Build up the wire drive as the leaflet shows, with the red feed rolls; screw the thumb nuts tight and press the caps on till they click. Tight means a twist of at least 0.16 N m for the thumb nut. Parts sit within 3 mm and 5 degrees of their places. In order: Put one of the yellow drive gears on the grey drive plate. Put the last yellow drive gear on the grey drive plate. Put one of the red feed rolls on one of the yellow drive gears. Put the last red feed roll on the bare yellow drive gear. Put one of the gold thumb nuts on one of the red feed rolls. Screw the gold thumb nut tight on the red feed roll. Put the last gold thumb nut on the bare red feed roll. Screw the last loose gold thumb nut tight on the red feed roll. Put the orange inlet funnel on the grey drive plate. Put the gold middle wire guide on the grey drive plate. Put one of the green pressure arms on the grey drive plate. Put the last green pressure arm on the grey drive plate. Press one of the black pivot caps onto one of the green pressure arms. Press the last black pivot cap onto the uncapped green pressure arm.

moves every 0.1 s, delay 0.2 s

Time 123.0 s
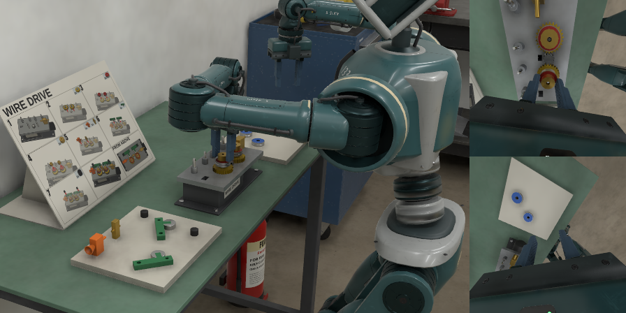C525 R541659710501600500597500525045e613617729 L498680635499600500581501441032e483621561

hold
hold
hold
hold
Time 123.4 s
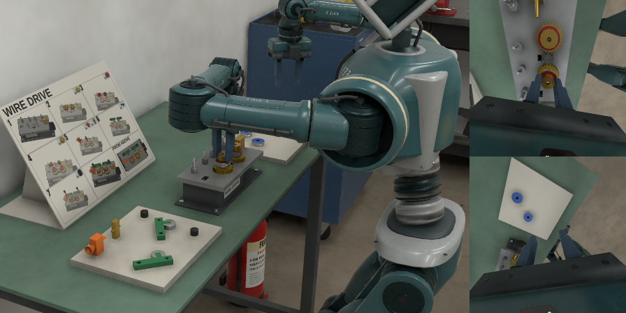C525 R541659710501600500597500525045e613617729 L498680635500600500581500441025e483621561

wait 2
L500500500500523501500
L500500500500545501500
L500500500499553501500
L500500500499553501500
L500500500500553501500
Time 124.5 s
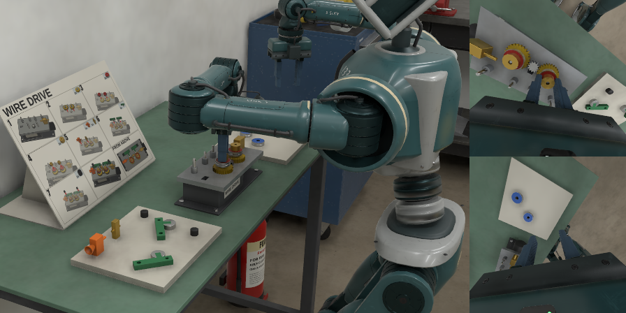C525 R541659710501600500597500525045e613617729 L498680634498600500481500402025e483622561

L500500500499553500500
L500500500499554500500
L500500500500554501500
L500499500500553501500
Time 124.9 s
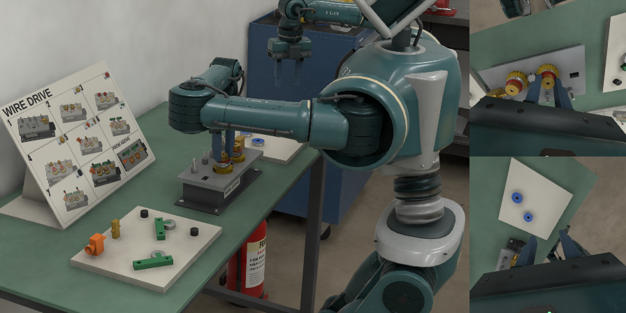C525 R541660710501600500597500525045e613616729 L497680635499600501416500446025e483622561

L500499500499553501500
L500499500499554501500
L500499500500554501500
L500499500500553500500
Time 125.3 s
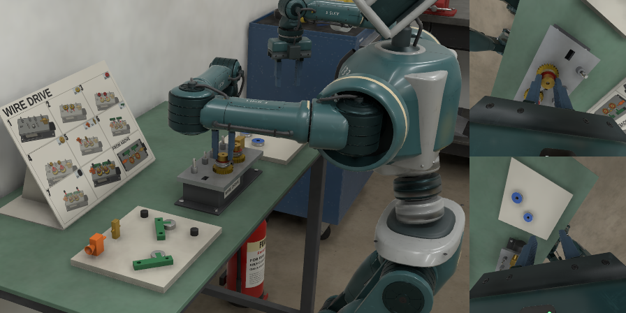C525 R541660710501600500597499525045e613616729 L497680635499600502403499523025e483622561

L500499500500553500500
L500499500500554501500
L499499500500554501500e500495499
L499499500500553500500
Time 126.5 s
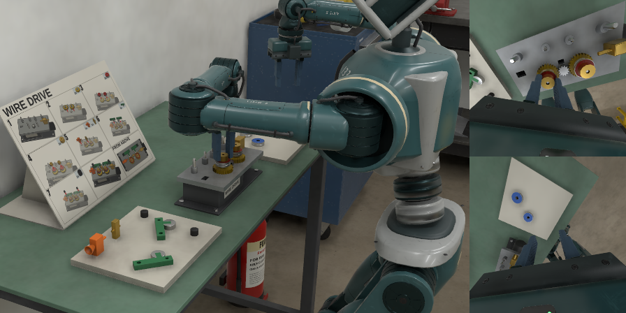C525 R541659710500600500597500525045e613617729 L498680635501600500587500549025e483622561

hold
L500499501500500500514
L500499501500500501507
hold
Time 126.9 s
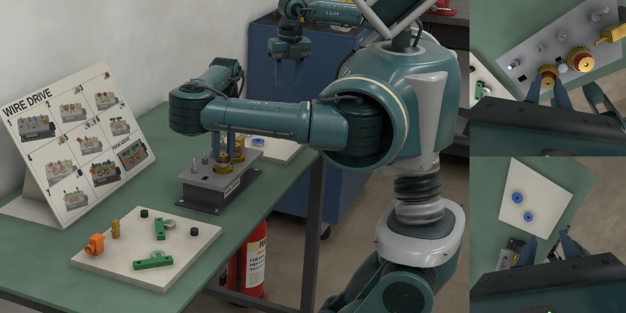C525 R541659710501600500597500525045e613617729 L498680635501600499592500540025e483623561

hold
L500501499500496499500
L500500500501477499500
L500500500501457500500
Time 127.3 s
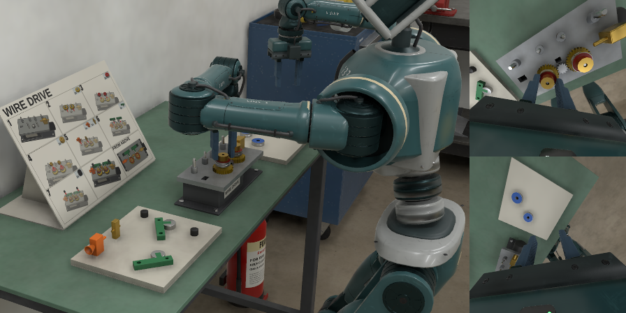C525 R541659710501600500597500525045e613617729 L498680635500600499592501540032e483622562

L500500500500449500500
L500500500500447499500
L500500500500446499500
L500500500500447500500e500497500
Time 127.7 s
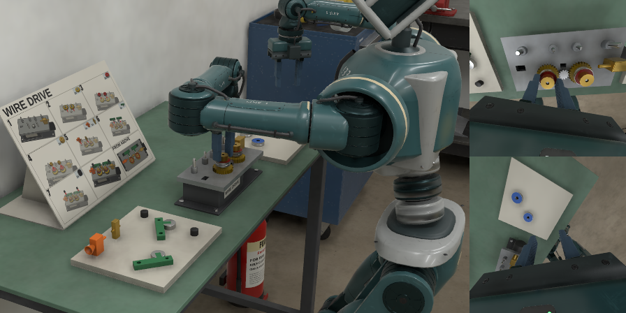C525 R541659710501600500597500525045e613617729 L498680636500600500559500581032e483623561

L500500500501447500500
L500500500501446500500
L500501500500446500500
L500500500500447500500
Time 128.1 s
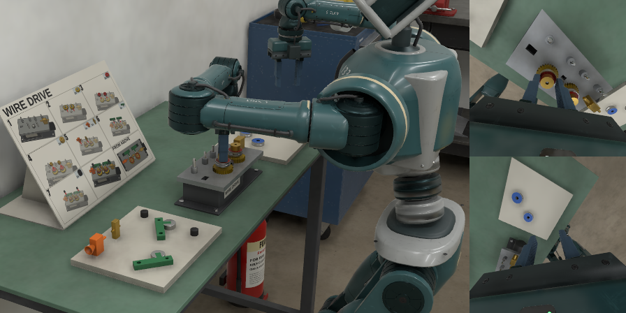C525 R541659710500600500597500525045e613616729 L497680636500600501483499598032e483622561

L500500500501447499500
L500500500501447499500e500496499
L500500500500447500500
L500499500500447500500
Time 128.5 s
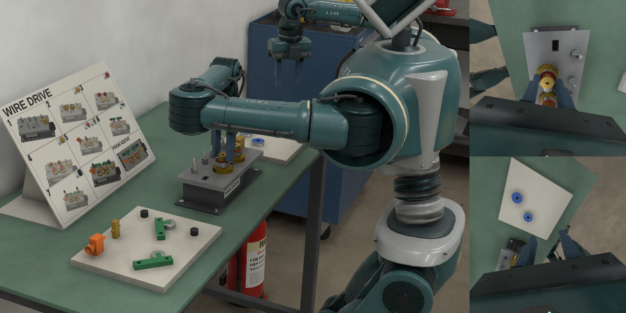C525 R541660710501600500597500525045e613616729 L497680635499600502417499556032e483622561

L500500500500446500500
L500500500500446500500
L500500500501447500500
L500500500501447500500
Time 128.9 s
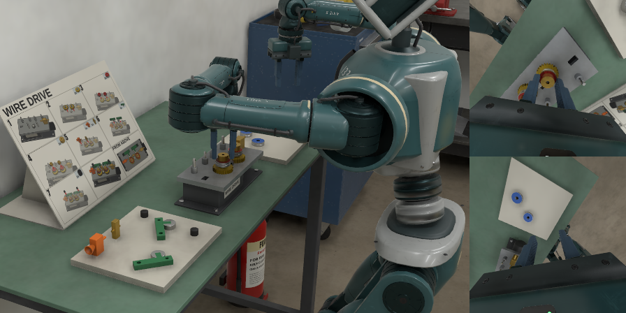C525 R541659710501600500597500525045e613617729 L497680635499600501402499479032e483621561

L500500500500446499500
L500500500500447499500
L500500500500447500500
L500500499500447500500
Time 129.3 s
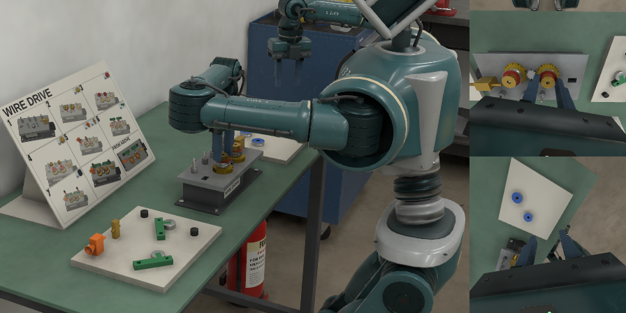C525 R541659710501600500597500525045e613617729 L497680635498600501448500415032e483621561

L500500500500447500500
L500500500501446500500e500495499
L500500500501446500500
L500500500500451499500
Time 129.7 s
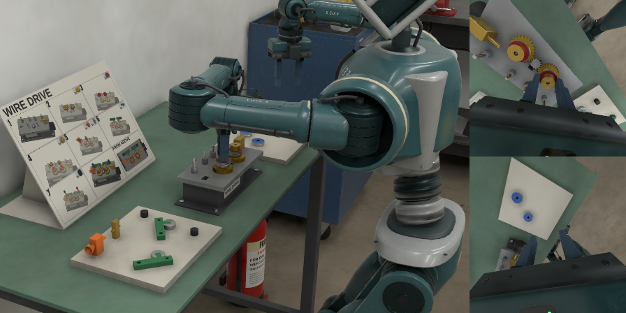C525 R541659710501600500597500525045e613617729 L498680634498600500525500403032e483621561

L500500500500469499500
L500500500500489500500
hold
L500500500500500500468
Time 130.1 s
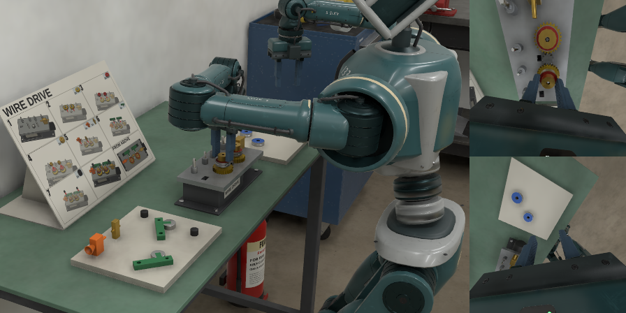C525 R541659710501600500597500525045e613617729 L498680635499600499580500440032e483620561

hold
hold
hold
hold
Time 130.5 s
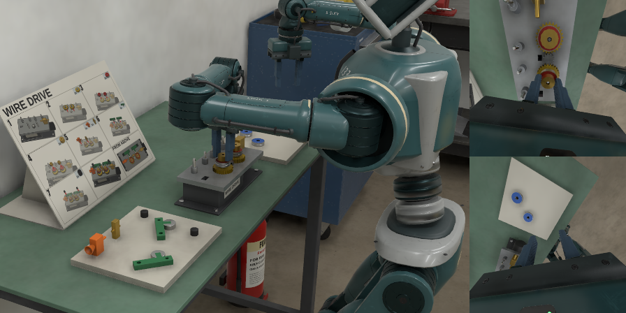C525 R541659710501600500597500525045e613617729 L498680635499600499581500441025e483620561

hold
L500500500500523500500
L500500500500546501500
L500500500500555501500
L500500500500555500500
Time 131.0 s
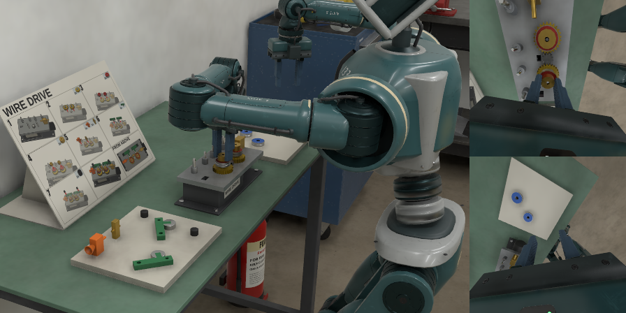C525 R541659710501600500597500525045e613617729 L498680635499600499572500431025e483620561

L500500500500555500500
L500500500500555501500
L500500500500555501500
L500500500499555501500
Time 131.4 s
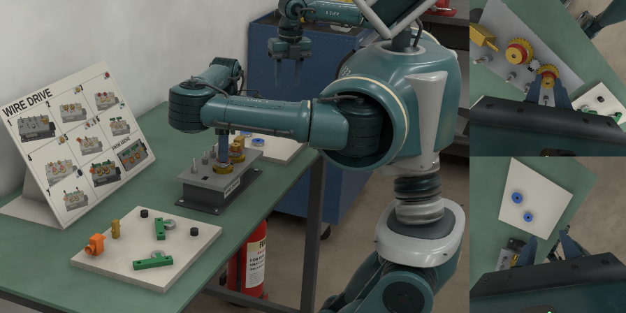C525 R541659710501600500597500525045e613617729 L498680634499600500498500400025e483621561

L500500500499555501500
L500500500500555500500
L500500500500556500500
L500500500499555501500e500498500
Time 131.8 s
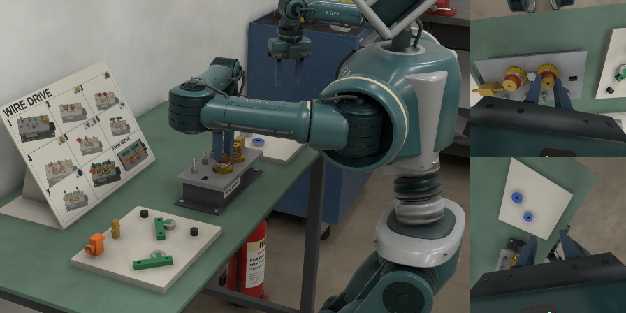C525 R541659710501600500597500525045e613617729 L497680634498600501425499434025e483622561

L500500500499555501500
L499500500500555501500
L499500500500556500500
L500500500500555501500
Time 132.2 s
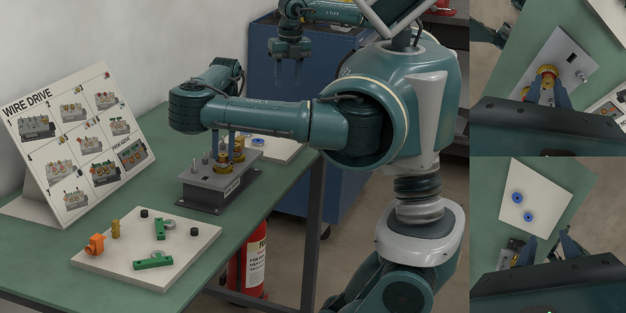C525 R541659710501600500597500525045e613616729 L497680635499600502401499511025e483622561

L500500500500555501500
L500500500499555501500
L500500500499555501500
L500500500500554500500
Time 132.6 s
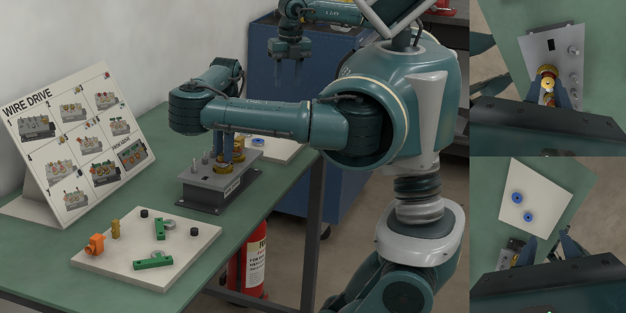C525 R541660710501600500597500525045e613616729 L497680635500600502442499581025e483622561

L500499500500552500500
L500499500500548500500
L500500500499540500500e500497500
L500500500500530500500
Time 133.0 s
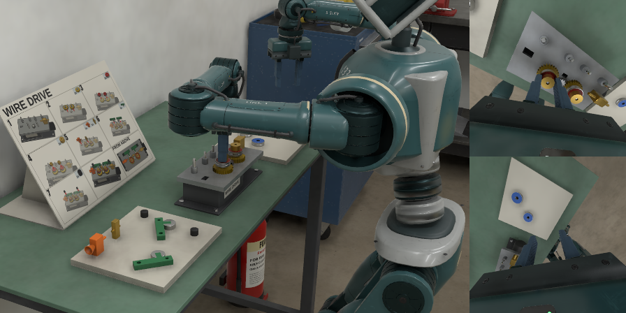C525 R541660710501600500597499525045e613616729 L498680635500600501517499598025e483623561

L500500500500520500500
L500500500500511500500
L500500500500505501500
hold
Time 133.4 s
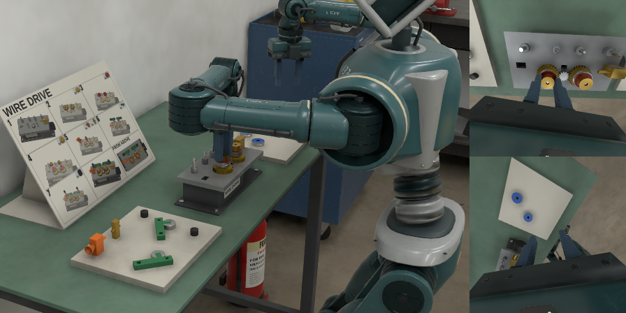C525 R541659710501600500597500525045e613616729 L498680635501600501560499580025e483622561

L500500500500501500500
hold
hold
L500500500500501500515
L500500500500501500508
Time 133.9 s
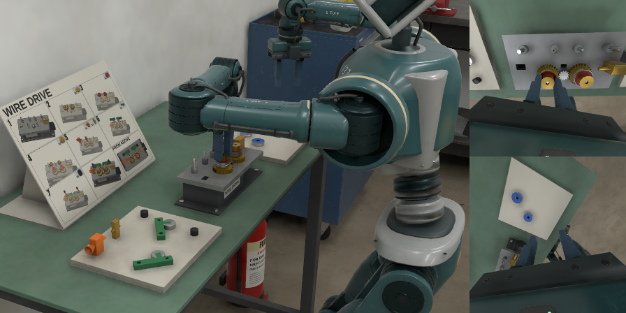C525 R541660710501600500597500525045e613616729 L498680635500600501563499578025e483622561

hold
hold
L500498500
L500492499500499500500
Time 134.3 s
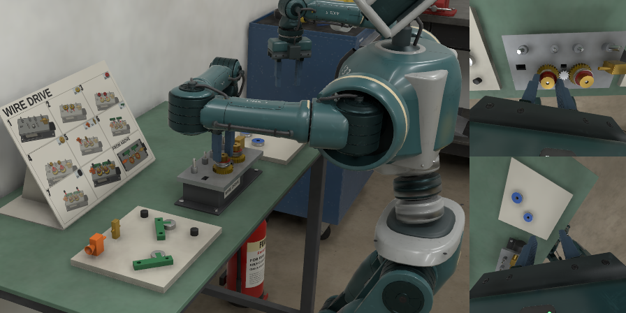C525 R541659710501600500597500525045e613616729 L498680635500600501564499577033e483622561

L497485497500497500497
L487484486500490500507
L476488474500482500500
L470494468500477499500
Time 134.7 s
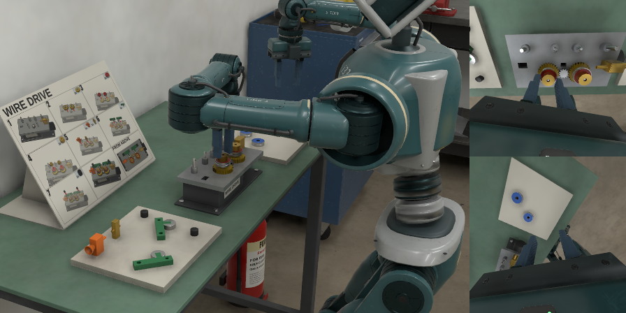C525 R541659710501600500597500525045e613616729 L498677635500600501562499578030e483620560

L470499467500476499500
L470502467500476500500
L470502467499476500500
L470502467499477500500
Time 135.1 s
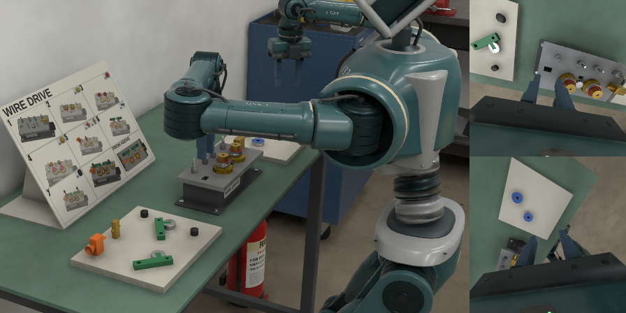C525 R541659710501600500597500525045e613616729 L486674622501600501535499594030e482619546

L470501467500477500500
L470501467500476500500
L470502467500476500500e506497475
L470502467500476500500
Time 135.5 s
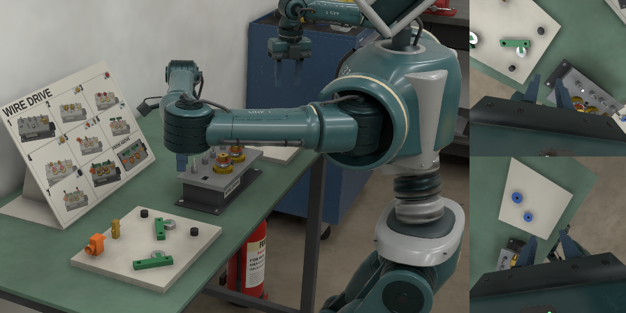C525 R541660710500600500597500525045e613616729 L473674607501600501500499600030e483620532

L469501467500476500500
L469502467500476500500
L470503467499477500500
L470502467499477500500
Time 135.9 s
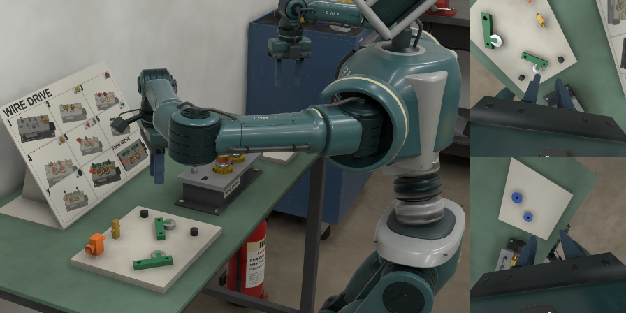C525 R541659710500600500597500525045e613617729 L460675592501600502463499593030e487620521

L469502467500476500500
L470503467500476500500
L470506467500477500500
L471512469500478500500
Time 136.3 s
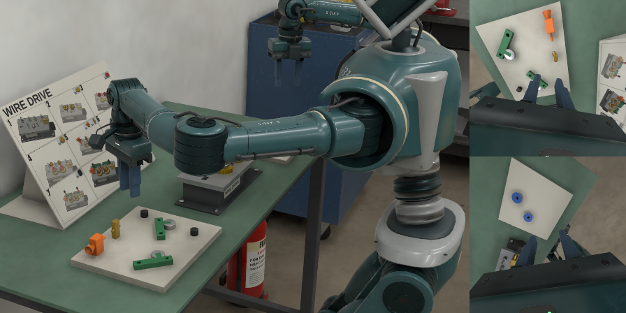C525 R541659710500600500597500525045e613617729 L447676577501600501433499574030e489621514

L474518472500479500500
L483522482499486501500
L491522492499493501500
L497516498
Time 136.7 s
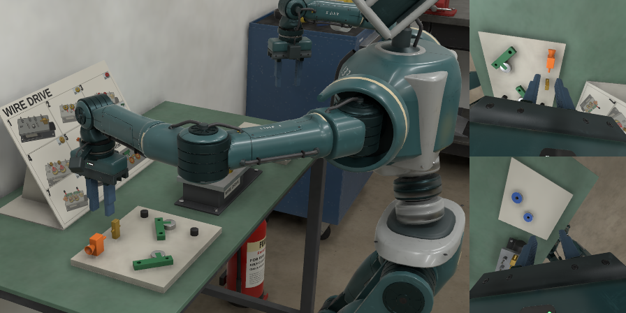C525 R541659710500600500597500525045e613617729 L435681563501600502412500547030e490624512

L499508500
L500503500
L500502500
hold
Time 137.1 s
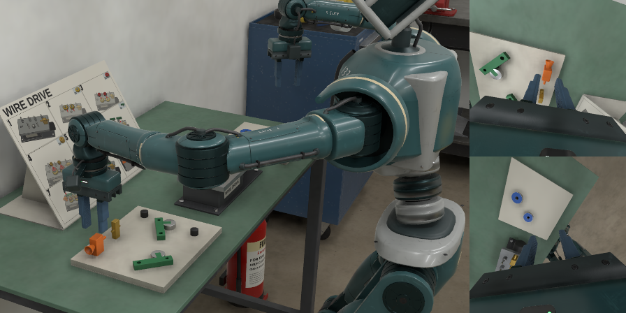C525 R541659710501600500597500525045e613617729 L433688561500600501409500542030e490626512

hold
hold
L501503500
L502508500
L502515499
